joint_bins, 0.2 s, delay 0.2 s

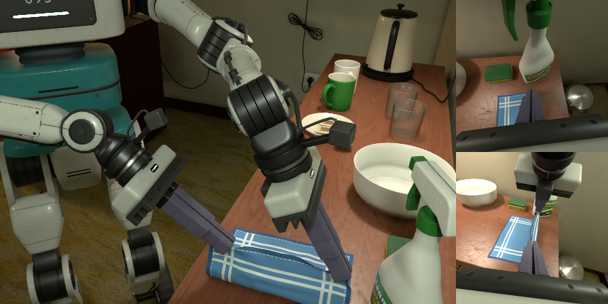R joints 80 0 -97 66 -120 31 -152, 616 199 883, 49 61 -62, 80 -60 4, 2. L joints 76 15 -59 37 34 -81 68, 729 328 887, 35 36 -86, 76 -65 4, 2. Torso joints 330. Camera 1045 33 1315, -80 32 -51, 37 93 0

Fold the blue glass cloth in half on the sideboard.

125 121 125 134 98 140 148 6 109 158 134 174 135 136 145 6 129
